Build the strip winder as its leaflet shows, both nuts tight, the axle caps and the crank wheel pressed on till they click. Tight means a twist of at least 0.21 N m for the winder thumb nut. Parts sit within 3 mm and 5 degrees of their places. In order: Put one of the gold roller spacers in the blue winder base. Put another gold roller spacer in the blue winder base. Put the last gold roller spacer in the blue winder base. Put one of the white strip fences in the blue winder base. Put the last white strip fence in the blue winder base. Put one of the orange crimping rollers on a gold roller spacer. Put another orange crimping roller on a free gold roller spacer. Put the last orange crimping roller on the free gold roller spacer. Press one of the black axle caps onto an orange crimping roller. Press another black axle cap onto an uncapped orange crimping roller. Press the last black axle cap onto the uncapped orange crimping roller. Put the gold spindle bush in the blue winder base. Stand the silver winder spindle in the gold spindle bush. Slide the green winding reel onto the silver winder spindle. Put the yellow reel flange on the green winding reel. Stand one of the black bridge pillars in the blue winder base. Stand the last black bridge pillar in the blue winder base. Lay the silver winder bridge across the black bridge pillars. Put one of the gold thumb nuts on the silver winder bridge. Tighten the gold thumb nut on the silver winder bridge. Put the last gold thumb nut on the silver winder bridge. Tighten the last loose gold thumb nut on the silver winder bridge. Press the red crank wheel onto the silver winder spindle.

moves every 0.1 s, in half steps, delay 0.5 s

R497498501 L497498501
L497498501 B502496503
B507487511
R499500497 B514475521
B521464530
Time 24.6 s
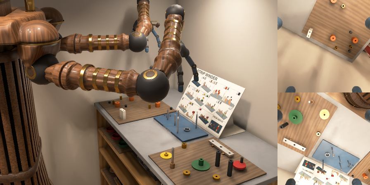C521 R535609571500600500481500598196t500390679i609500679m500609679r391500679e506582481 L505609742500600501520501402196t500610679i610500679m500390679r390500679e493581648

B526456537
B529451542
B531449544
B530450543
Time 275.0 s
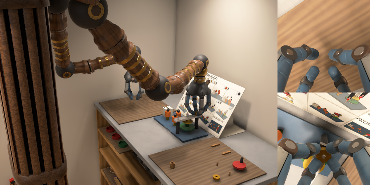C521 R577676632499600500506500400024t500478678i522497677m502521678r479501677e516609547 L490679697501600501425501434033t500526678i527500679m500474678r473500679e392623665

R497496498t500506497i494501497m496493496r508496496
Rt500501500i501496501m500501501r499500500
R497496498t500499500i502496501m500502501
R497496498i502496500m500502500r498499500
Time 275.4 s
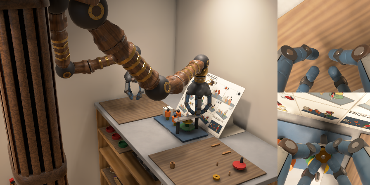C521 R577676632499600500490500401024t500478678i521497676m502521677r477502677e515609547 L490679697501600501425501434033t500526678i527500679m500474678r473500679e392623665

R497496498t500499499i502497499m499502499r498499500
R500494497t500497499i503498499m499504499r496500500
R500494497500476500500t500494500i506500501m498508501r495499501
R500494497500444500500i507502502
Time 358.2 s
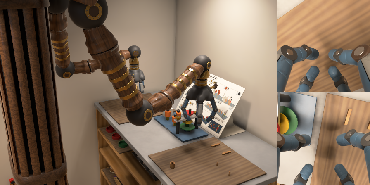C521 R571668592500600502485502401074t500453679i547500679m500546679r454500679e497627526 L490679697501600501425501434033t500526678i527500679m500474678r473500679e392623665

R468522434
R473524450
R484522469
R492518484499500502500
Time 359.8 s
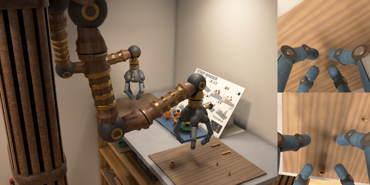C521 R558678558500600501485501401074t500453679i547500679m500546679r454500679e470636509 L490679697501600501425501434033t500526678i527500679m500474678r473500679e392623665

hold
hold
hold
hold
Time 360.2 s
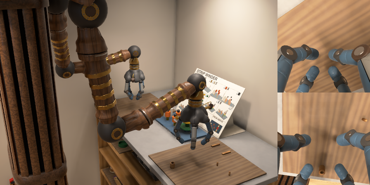C521 R558678558500600501485501401074t500453679i547500679m500546679r454500679e470636509 L490679697501600501425501434033t500526678i527500679m500474678r473500679e392623665

done
